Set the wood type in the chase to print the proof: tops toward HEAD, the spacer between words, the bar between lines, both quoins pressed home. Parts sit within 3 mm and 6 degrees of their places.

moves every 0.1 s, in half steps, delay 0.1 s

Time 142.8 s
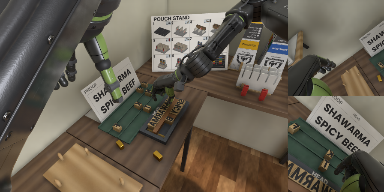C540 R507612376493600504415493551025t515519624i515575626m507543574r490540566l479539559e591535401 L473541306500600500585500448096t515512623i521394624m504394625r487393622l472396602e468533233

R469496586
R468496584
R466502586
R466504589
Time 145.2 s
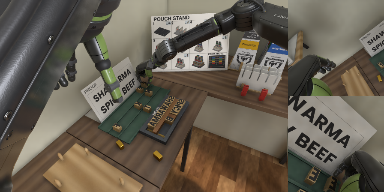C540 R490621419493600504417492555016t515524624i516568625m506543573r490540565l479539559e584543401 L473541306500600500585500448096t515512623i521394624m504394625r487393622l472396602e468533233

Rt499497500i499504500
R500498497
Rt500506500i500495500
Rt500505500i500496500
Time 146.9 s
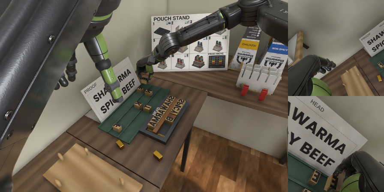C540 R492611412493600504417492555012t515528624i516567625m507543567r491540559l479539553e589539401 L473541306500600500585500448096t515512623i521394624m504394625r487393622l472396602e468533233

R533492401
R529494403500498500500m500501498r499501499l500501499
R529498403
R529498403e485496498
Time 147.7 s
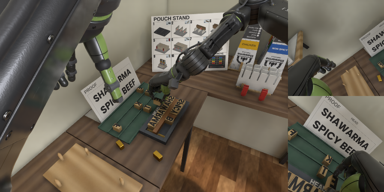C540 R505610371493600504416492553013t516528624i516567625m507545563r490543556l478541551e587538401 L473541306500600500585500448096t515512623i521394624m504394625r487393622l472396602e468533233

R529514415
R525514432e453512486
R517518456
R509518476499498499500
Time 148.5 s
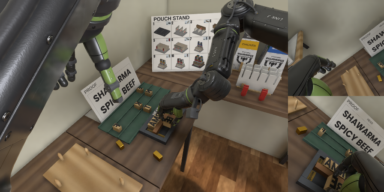C540 R512616349493600503415492552013t516528624i516567625m507545563r490543556l478542551e574543397 L473541306500600500585500448096t515512623i521394624m504394625r487393622l472396602e468533233

hold
R500500500
R501500501
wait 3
R501504504
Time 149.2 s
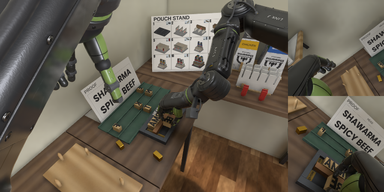C540 R512616350493600503415492552013t516528624i516567625m507545563r490543556l478542551e574543397 L473541306500600500585500448096t515512623i521394624m504394625r487393622l472396602e468533233

R499510508
R498508510
R495502510
R498504507
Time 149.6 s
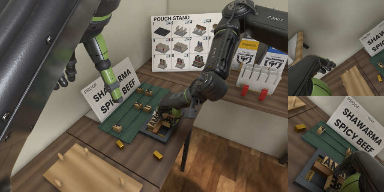C540 R512618352493600503415493552013t516528624i516567625m507545563r490543556l478542551e575544398 L473541306500600500585500448096t515512623i521394624m504394625r487393622l472396602e468533233

R502506506
R504506504
R504506502
R504502499
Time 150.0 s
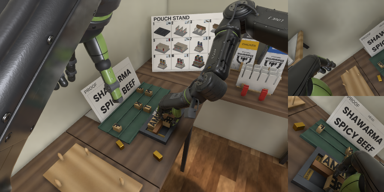C540 R512619353493600503415493552014t516527624i516567625m507545563r490543556l478542551e576545398 L473541306500600500585500448096t515512623i521394624m504394625r487393622l472396602e468533233

hold
hold
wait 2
Rt501513497i500489497
Rt500504499i500496499
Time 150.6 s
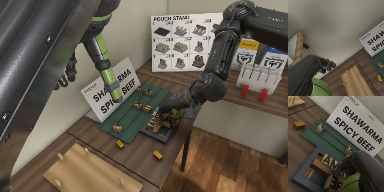C540 R513619353493600503415492552014t516527624i516567625m507545563r490543556l478542551e577545398 L473541306500600500585500448096t515512623i521394624m504394625r487393622l472396602e468533233

Rt500499500i500501500
Rt500497500i501503500
Rt500495500i501505500
Rt500493500i500507500m500499505r500498504l500499504
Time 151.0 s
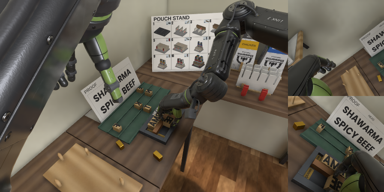C540 R513619353493600503415492552017t516525625i516569625m507545563r490543556l478542551e577545398 L473541306500600500585500448096t515512623i521394624m504394625r487393622l472396602e468533233

Rt499495500i499504500m500498507r500499504l500499503
Rm500499508r500498507l501498506
Rm500500506l500500503
R500488497m500500505r500500504l500500503
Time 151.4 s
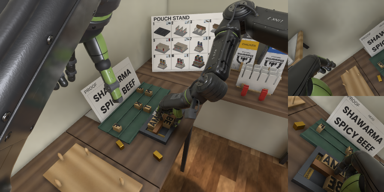C540 R513619353493600503415492552024t515519625i516574625m507543570r490541561l478540555e577545398 L473541306500600500585500448096t515512623i521394624m504394625r487393622l472396602e468533233

R497476500r500500502l500500502
R492474515r500500502
R484478533e521478506
R472480559r500500502l501500501e531476508
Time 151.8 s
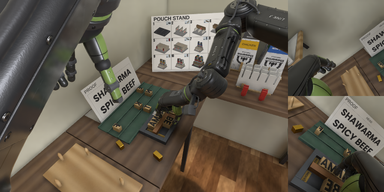C540 R512616354493600503415492552024t515519625i515574625m507543574r490541564l478540558e578543399 L473541306500600500585500448096t515512623i521394624m504394625r487393622l472396602e468533233

R463482578e538482509
R458484591e532486506
R456486595l500499501e521488503
R455492594e508492501
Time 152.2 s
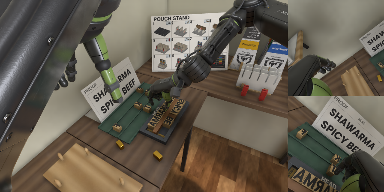C540 R502612372494600503415493552024t515519625i515574625m507543574r490541566l479540559e586538401 L473541306500600500585500448096t515512623i521394624m504394625r487393622l472396602e468533233

R452498593
R453502595
R456506595
R461508588e476502494
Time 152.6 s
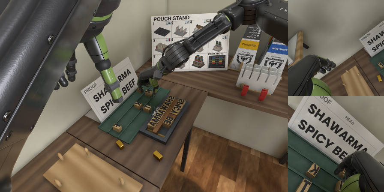C540 R492612394494600503415493552024t515519625i515574625m507543574r490541566l479539560e585538400 L473541306500600500585500448096t515512623i521394624m504394625r487393622l472396602e468533233

R467510575
R477514552
R488518529501502501500
R495510510
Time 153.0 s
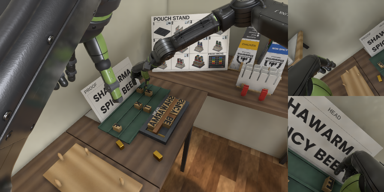C540 R485615408493600503415493552024t515519625i515574625m507543574r490541566l479539560e581539400 L473541306500600500585500448096t515512623i521394624m504394625r487393622l472396602e468533233

R499502501
hold
hold
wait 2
R502498496
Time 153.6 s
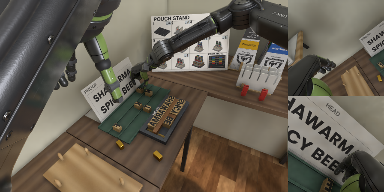C540 R484617409493600503415492552024t515519625i515574625m507543574r490541566l479539560e580540399 L473541306500600500585500448096t515512623i521394624m504394625r487393622l472396602e468533233

hold
hold
hold
R503506497t500503499i500499500
R503516497t500508499i500494500m500500499r500500498l500500499
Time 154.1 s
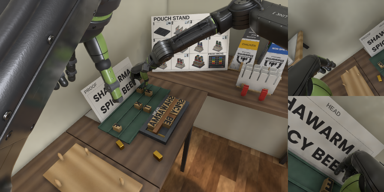C540 R484617409493600503415492552024t515519625i515574625m507543574r490541566l479539560e580540399 L473541306500600500585500448096t515512623i521394624m504394625r487393622l472396602e468533233

R502518496t500503500i500499500m499500500r500499500l501500500
R500514497t500508499i500493499m500500499r500500498l500501499
Rt500498500i500501500m500500501r500500501l500500501
R500500497
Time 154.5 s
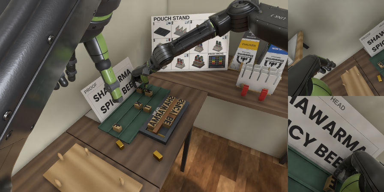C540 R485621409493600503415492552015t515526624i515569625m506543573r490540565l479539559e579543399 L473541306500600500585500448096t515512623i521394624m504394625r487393622l472396602e468533233

Rt500496501
hold
hold
hold
Rt500502500
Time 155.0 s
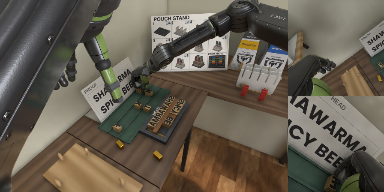C540 R484621409493600503415492552020t515522625i516571625m506543574r490541566l478539560e579543399 L473541306500600500585500448096t515512623i521394624m504394625r487393622l472396602e468533233

Rt500506500i500497501
Rt500506500
Rt500505500i500496500
Rt500501499
Rt500507498i500491498m500500499r500500499l501500499
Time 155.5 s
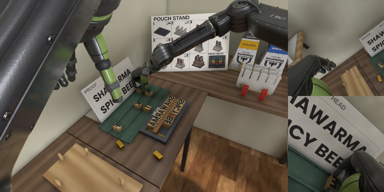C540 R484621409493600503415492552014t515527625i515569626m506543574r490541566l478539560e579543399 L473541306500600500585500448096t515512623i521394624m504394625r487393622l472396602e468533233

Rt501514496i502486496m500500497r500500497l501500497
Rt501518495i502483495
Rm500500497r500500497l501500497
R501486499m500500497r500500497l501500497
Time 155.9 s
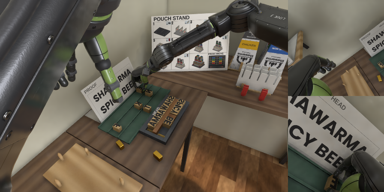C540 R484621409493600503415492552012t515528624i516567625m507543572r490540564l479539557e579543399 L473541306500600500585500448096t515512623i521394624m504394625r487393622l472396602e468533233

R500468500m500500497r500500497
R502458496t502517495m500500497r500500497l500500498
R503458492m500500497r500500497l500500498e506478500
R511466477e508478501
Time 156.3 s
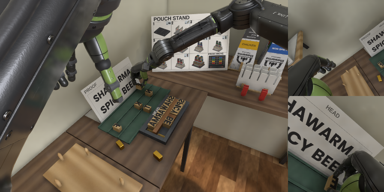C540 R485615408493600503415492552012t515528624i515567625m507543568r490540560l479539554e580540400 L473541306500600500585500448096t515512623i521394624m504394625r487393622l472396602e468533233

R518474457m500500497r500501497l500501498e513486502
R527486436e517494504
R532488421e513492502
R534492414m500501498r499501499l500501499e506494500
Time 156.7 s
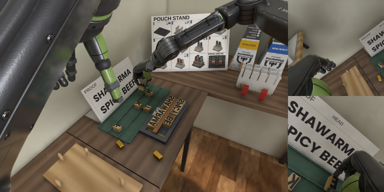C540 R489610398493600503415492552012t515528624i515567625m507543565r491541557l479540552e584537400 L473541306500600500585500448096t515512623i521394624m504394625r487393622l472396602e468533233

R534496411e500498500
R534496411e493502498
R535498410m500501499r500501499l500501499e490500498
R535498410e479500494
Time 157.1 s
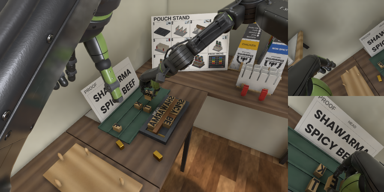C540 R497610379492600504415492553013t515528624i515567625m507544563r490542557l478541551e585536400 L473541306500600500585500448096t515512623i521394624m504394625r487393622l472396602e468533233

R537498409e472502493
R535502410e465504491
R535506413e456506486
R530508423501498499500
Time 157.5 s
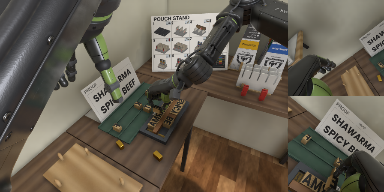C540 R504610360492600504415492552013t515528624i515567625m507545563r490542556l478542551e579537399 L473541306500600500585500448096t515512623i521394624m504394625r487393622l472396602e468533233

R525512432
R520518450
R512520471
R508516488499500499500
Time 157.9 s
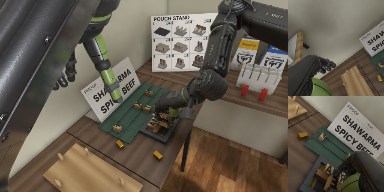C540 R509614347493600504415492552013t515528624i515567625m507545563r490542556l478542551e570540395 L473541306500600500585500448096t515512623i521394624m504394625r487393622l472396602e468533233

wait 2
R501498499
hold
R500502500
R503510503
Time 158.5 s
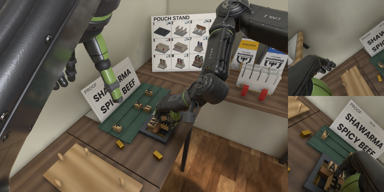C540 R510615346493600504415492552013t515528624i515567625m507545563r490542556l478542551e568542395 L473541306500600500585500448096t515512623i521394624m504394625r487393622l472396602e468533233

R501512507
R496506511
R496504511
R501506507
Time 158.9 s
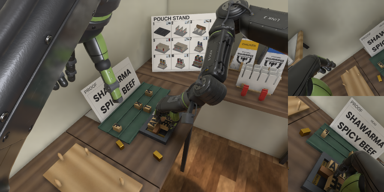C540 R509617348494600504415493552013t515528624i515567625m507545563r490542556l478542551e569543395 L473541306500600500585500448096t515512623i521394624m504394625r487393622l472396602e468533233

R503506503
R506506500
Re499500499
hold
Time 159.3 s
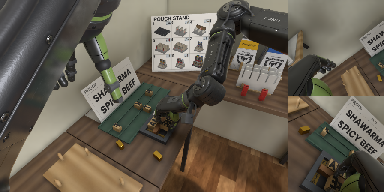C540 R510619348494600504415493552013t515528624i515567625m507545563r490542556l478542551e570544396 L473541306500600500585500448096t515512623i521394624m504394625r487393622l472396602e468533233

hold
hold
Rt500517495i502485496r500501500
Rt500508498i501493498
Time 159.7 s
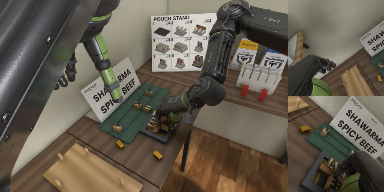C540 R510619348493600504415492552013t515528624i515567625m507545563r490542556l478542551e570544396 L473541306500600500585500448096t515512623i521394624m504394625r487393622l472396602e468533234

Rt500499500i500501500r500499500
Rt501497500i500502500r500499500
Rt500495500i500504500
Rt500494500i500505500m500499503r500499502l500499502
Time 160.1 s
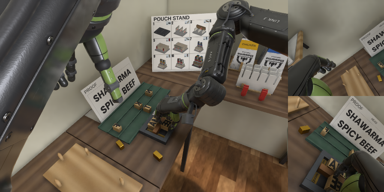C540 R510619348493600504415492552016t515526624i515569625m507545563r490542556l478542551e570544396 L473541306500600500585500448096t515512623i521394624m504394625r487393622l472396602e468533234

Rt500495500m500498507r500499503l501498505
Rm500499508r500499507l500499504
Rm500499507r500499506l500499503
R501492499m500500505l500500502
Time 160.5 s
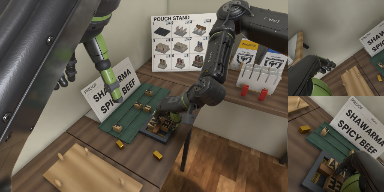C540 R510619348493600504415493552023t515520624i515574625m507543569r490541560l478540554e570544396 L473541306500600500585500448096t515512623i521394624m504394625r487393622l472396602e468533233

R500482500r500500502
R490476501r500500502l501500502
R476478500r500500502
R453480501l500500502e477480489
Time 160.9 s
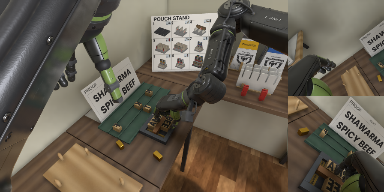C540 R508616349493600504415492552024t515520624i515574625m507543573r490540565l479540557e570542395 L473541306500600500585500448096t515512623i521394624m504394625r487393622l472396602e468533233

R429482504l500500502e464482481
R413484505m500500501e458488476
R409490503e455498473
R406494503e451502469
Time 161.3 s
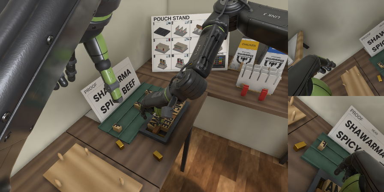C540 R495613349494600504415493552024t515520624i515574625m507543574r490540566l479540559e563539392 L473541306500600500585500448096t515512623i521394624m504394625r487393622l472396602e468533233

R406498503e451504466
R412502503
R420508504
R439512503
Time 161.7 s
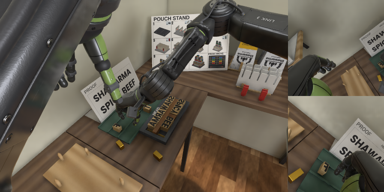C540 R474613350494600504415493552024t515520624i515574625m507543574r490540566l479540559e553540384 L473541306500600500585500448096t515512623i521394624m504394625r487393622l472396602e468534234

R463518503
R481516503
hold
hold
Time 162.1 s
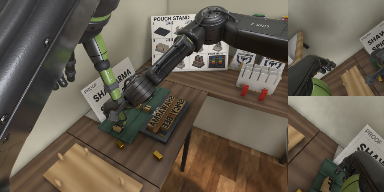C540 R464617351494600504415493552024t515520624i515574625m507543574r490540566l479540559e547544380 L472541306500600500585500448096t515512623i521394624m504394625r487393622l472396602e468534234

hold
hold
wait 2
R504498502
hold
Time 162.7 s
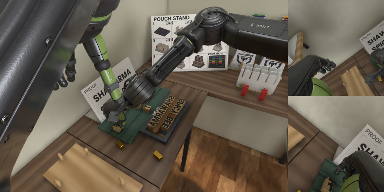C540 R464617351494600504415493552024t515520624i515574625m507543574r490540566l479540559e547544380 L473541306500600500585500448096t515512623i521394624m504394625r487393622l472396602e468534234

R501498501
hold
R501500499
R501508499t500505500i501495500m500500499
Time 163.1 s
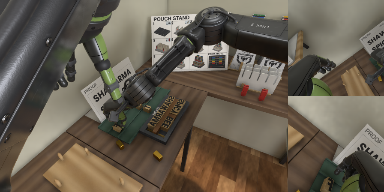C540 R464617351494600504415493552024t515520624i515574625m507543574r490540566l479540559e547544380 L473541306500600500585500448096t515512623i521394624m504394625r487393622l472396602e468534234

R500516500t500500501i500499500m499500500e497504497
R500518503t500506499i501494499m500500499
R501514501t499500500i500499500m500500501
Rt500501500i499500500
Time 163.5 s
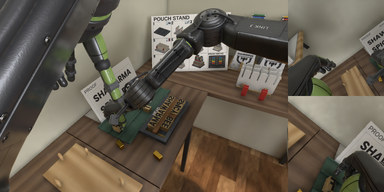C540 R464620351494600504415493552018t515523624i516570625m506543574r490540566l479540559e547545379 L473541306500600500585500448096t515512623i521394624m504394625r487393622l472396602e468533233

Ri499502501
Rt500499500
hold
Rt500505500i500494500
Rt500505500
Ri500493499
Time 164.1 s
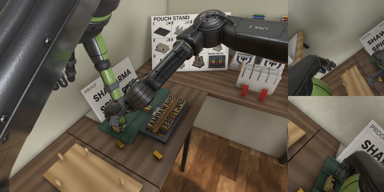C540 R464621351494600504415493552019t515523624i515571626m507543575r490540566l479540559e547546379 L473541306500600500585500448096t515512623i521394624m504394625r487393622l472396602e468533233

Rt500501500i500497499
Rt500507498i501491498m500500498r500500499
Rt501514496i502486496m500500497r500500497l500500497
R503494500t502518495i503483495m500500497l501500497
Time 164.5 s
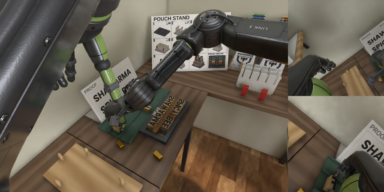C540 R464621351494600504415493552014t515526624i515566625m507543574r490540565l479540559e547546379 L473541306500600500585500448096t515512623i521394624m504394625r487393622l472396602e468533233

R503478500m500500497r500500497
R503462500i503483495m500500497r500500497l501501498
R507460499m500500497l500500498
R514464498m500500497r500500497l500500498
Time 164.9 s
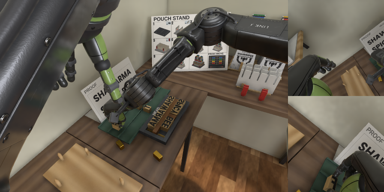C540 R464617351493600504415492552013t515526624i516566625m507543570r490540562l479540556e547544380 L473541306500600500585500448096t515512623i521394624m504394625r487393622l472396602e468533233

R533472495m500500497r500500497l500500498
R556480491e523482520
R573488486m500500497r500501498l500501498e530484524
R585492481e532488525
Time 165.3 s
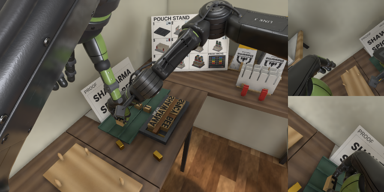C540 R471611350493600504415492552013t515526624i516566625m507543567r491540559l479540553e551540383 L473541306500600500585500448096t515512623i521394624m504394625r487393622l472396602e468533233

R590498481e535494525
R589498483m500501498r499501499l500501499e534496523
R590502481e531500520
R583504480e526502517
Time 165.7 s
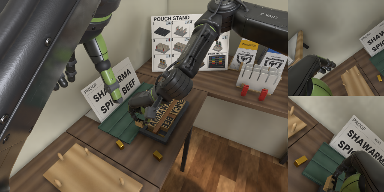C540 R492610346493600504415492552013t515526624i516566625m507544564r490541557l478541552e561538390 L473541306500600500585500448096t515512623i521394624m504394625r487393622l472396602e468533233

R572510482m500501499r500501499e519508513
R557514487500500500500e512512508
R537518491
R520518496
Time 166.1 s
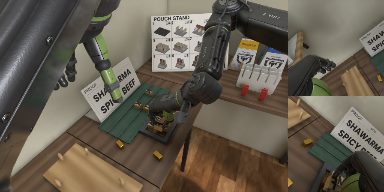C540 R505613343493600504415492552014t515526624i516566625m507545563r490542556l478542551e564539392 L473541306500600500585500448096t515512623i521394624m504394625r487393622l472396602e468533233

R509510498
hold
R501498499
hold
R501500499
R501508504
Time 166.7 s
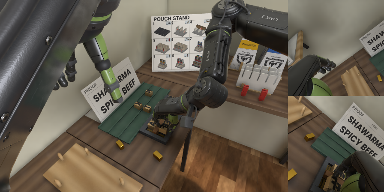C540 R508615343493600504415492552014t515526624i516566625m507545563r490542556l478542551e564541392 L473541306500600500585500448096t515512623i521394624m504394625r487393622l472396602e468533233

R499512508
R496508511
R495504510
R498506507
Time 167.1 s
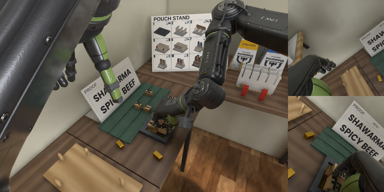C540 R507617344493600504415492552014t515526624i516566625m507545563r490542556l478542551e565543393 L473541306500600500585500448096t515512623i521394624m504394625r487393622l472396602e468533233

R501508507
R503508503
R504506499t502518495i502485495r500501499
R504502499
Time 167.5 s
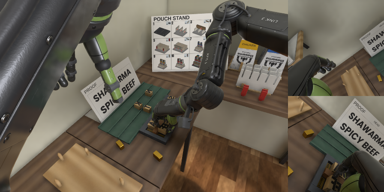C540 R507619345493600504415492552014t516526624i516565625m507545563r490542556l478542551e566544393 L473541306500600500585500448096t515512623i521394624m504394625r487393622l472396602e468533233

hold
hold
Rt501513497i501489497
Rt500504499i500497499
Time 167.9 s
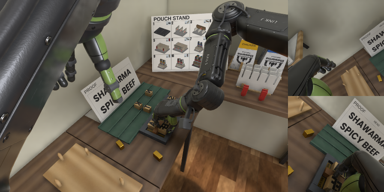C540 R507619345493600504415492552014t516526624i516566625m507545563r490543556l478542551e566544394 L473541306500600500585500448096t515512623i521394624m504394625r487393622l472396602e468533233

Rt500498500i500501500
Rt500496500i500503500
Rt500495500i500506500m500500501r500500501
Rt500495500i500508500m500499505r500499502l500500503
